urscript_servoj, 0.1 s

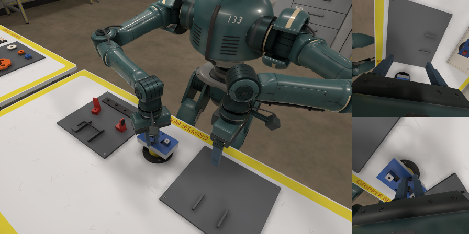R joints 80 14 -87 88 -100 90 14, 457 -5 879, 1 0 -100, 86 -50 1, 16. L joints 96 53 -89 110 -85 95 -33, 429 225 982, 1 0 -100, 100 0 1, 85. Torso joints 366. Base. Camera 825 345 1459, -60 -42 -68, -59 80 3
servoj([1.4030, 0.2502, -1.5265, 1.5359, -1.7394, 1.5684, 0.2373]) # right
rq_move(219) # right
servoj([1.6791, 0.9318, -1.5462, 1.9269, -1.4772, 1.6500, -0.5681]) # left
rq_move(58) # left
set_torso([0.366])
set_base([0.000, 0.000, 0.0000])

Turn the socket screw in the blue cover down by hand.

servoj([1.4122, 0.2522, -1.5384, 1.5380, -1.7304, 1.5563, -0.0309]) # right
